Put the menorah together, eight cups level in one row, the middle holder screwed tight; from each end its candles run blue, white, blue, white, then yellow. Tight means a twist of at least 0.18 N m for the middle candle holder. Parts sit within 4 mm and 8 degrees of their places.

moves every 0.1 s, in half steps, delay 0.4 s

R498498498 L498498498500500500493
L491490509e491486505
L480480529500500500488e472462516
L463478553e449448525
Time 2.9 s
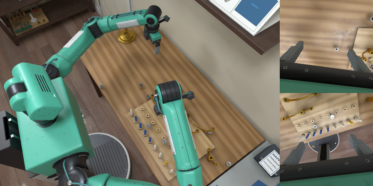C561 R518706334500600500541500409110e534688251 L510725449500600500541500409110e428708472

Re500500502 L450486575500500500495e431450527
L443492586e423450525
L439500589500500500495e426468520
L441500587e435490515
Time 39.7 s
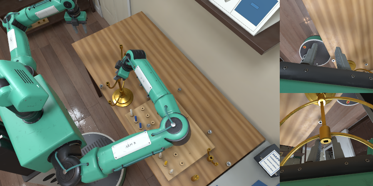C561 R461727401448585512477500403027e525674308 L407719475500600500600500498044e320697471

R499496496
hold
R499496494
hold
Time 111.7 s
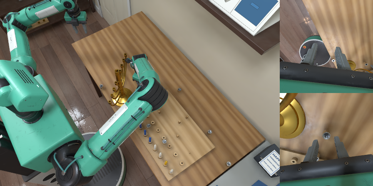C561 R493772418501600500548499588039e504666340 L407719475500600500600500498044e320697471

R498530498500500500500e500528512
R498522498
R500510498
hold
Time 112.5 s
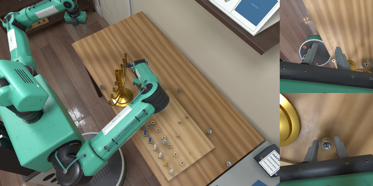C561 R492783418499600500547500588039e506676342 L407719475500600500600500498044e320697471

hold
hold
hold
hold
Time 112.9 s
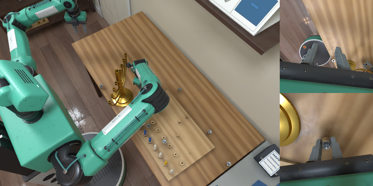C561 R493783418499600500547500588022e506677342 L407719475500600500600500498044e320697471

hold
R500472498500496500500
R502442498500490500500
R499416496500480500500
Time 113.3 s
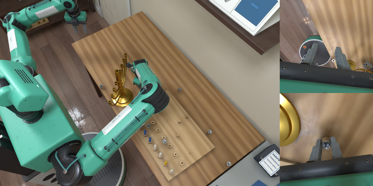C561 R493783418499600500547500588022e506676342 L407719475500600500600500498044e320697471

R495402495500470500500
R494396497500466500500
R494394499500466500500
R494394501500466500500
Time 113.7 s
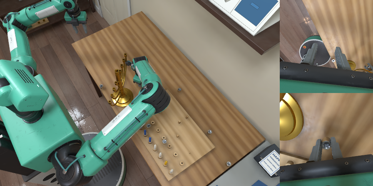C561 R493773418500600500539500592022e507670338 L407719475500600500600500498044e320697471

R492396503500464500500
R491400505500464500500
R487404510500466500500
R482410517500466500500
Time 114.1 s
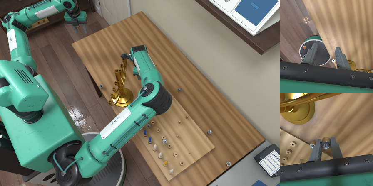C561 R491750419500600500514500599022e507660333 L407719475500600500600500498044e320697471

R475416524498464500500
R464426533500466500500
R451440543500466500500
R442458550500466500500
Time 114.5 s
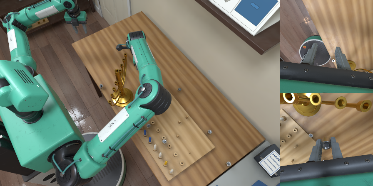C561 R488726422500600500484500599022e504654331 L407719475500600500600500498044e320697471

R440476550500468500500
R454498536500472500500
R474512520502480500500
R491510505502490502500
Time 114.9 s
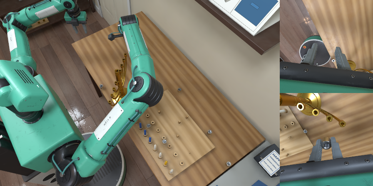C561 R477715433500600499459501591022e496652340 L407719475500600500600500498044e320697471

R498502498
hold
hold
hold
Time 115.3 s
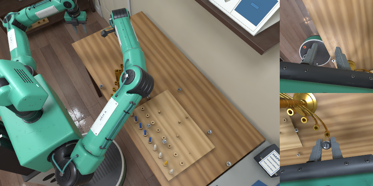C561 R472717437500600499447501585022e491655346 L407719475500600500600500498044e320697471

hold
R500516498
R500532500502500498500
R500534498
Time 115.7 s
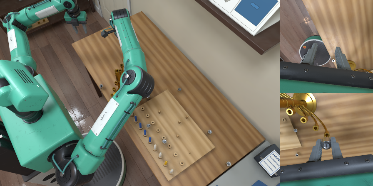C561 R472717437499600499447500585022e491655346 L407719475500600500600500498044e320697471

R500526498
R499514496
hold
hold
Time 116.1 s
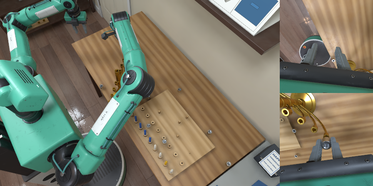C561 R472722438500600500447500585022e492658347 L407719475500600500600500498044e320697471

hold
R500502498
R500506498500500500514
R500504498500500500512
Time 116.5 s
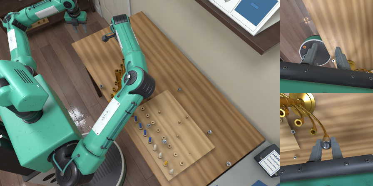C561 R472724438500600500447500585022e492658347 L407719475500600500600500498044e320697471

hold
hold
R497494496
R499472496
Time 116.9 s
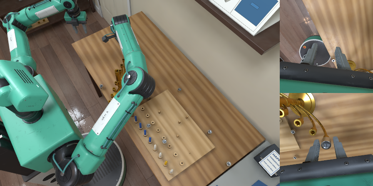C561 R472725438500600499447501585034e492659347 L407719475500600500600500498044e320697471

R501450494500500500504e489480495
R510444485e496474486
R522452471e511478476
R539472448e532482455
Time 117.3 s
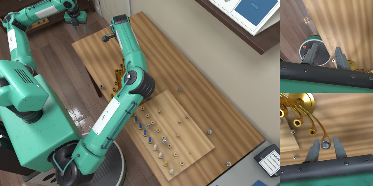C561 R472723438500600500447501585034e492658347 L407719475500600500600500498044e320697471

R553492428e548486439
R556518422
R555536426500500500505
R550552435
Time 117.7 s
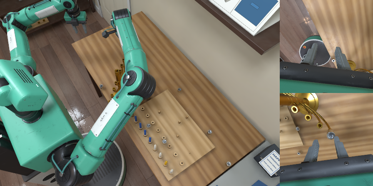C561 R477714432500600500447501585038e495652340 L407719475500600500600500498044e320697471

R545564442500500500497
R543572446
R542576450
R536582453
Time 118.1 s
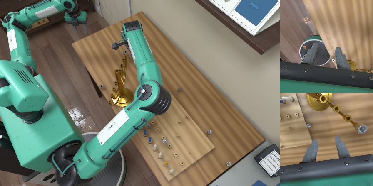C561 R489721416500600500447500585043e507653326 L407719475500600500600500498044e320697471

R533586457
R525588464e522538487
R520592469e518540496
R515594476e516546502
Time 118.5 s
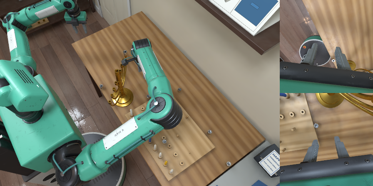C561 R498738406500600500447500585040e516660317 L407719475500600500600500498044e320697471

R511592480e515548506
R506574487
R503552492
R499526494
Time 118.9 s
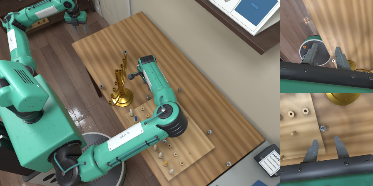C561 R503759399500600500447500585040e520669315 L407719475500600500600500498044e320697471

hold
R500498498
hold
R500500498
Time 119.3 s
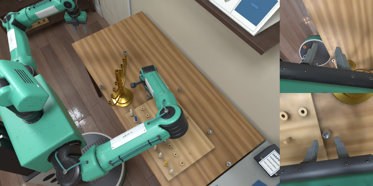C561 R504772398500600500447500585040e522675316 L407719475500600500600500498044e320697471

R497516496
R497532496
R497540496502498500500
R497538496
